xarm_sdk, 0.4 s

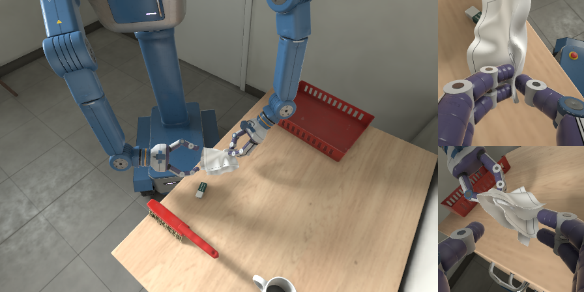R 506 119 94, 0 97 -24, 87 -12 -48, 56, tips 0 -37 145, 12 35 146, -12 36 146. L 482 259 76, 17 -68 -72, -97 -24 0, 0, tips 0 12 146, 12 -4 147, -12 -4 146. Camera 997 153 799, -60 6 -80, 13 99 -2
right.set_servo_cartesian([506.1, 119.3, 94.3, -116.8, -57.4, 22.8])
right.set_gripper_position(374)
right.move_thumb(0.0, -37.2, 145.2)
right.move_index(11.5, 35.2, 146.1)
right.move_middle(-11.5, 35.7, 146.3)
left.set_servo_cartesian([481.7, 259.1, 76.5, -179.6, -44.3, -76.2])
left.set_gripper_position(0)
left.move_thumb(0.0, 12.3, 146.0)
left.move_index(11.5, -4.2, 147.1)
left.move_middle(-11.5, -4.3, 146.2)

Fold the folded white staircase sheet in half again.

right.set_servo_cartesian([507.5, 120.8, 91.2, -222.3, -70.6, 133.9])
right.set_gripper_position(378)
right.move_thumb(0.0, -37.5, 145.2)
right.move_index(11.5, 35.5, 146.2)
right.move_middle(-11.5, 36.1, 146.3)
left.set_servo_cartesian([481.6, 259.0, 76.5, -179.6, -44.3, -76.2])
left.move_thumb(0.0, 1.4, 141.6)
left.move_index(11.5, 4.1, 143.6)
left.move_middle(-11.5, 2.2, 143.3)
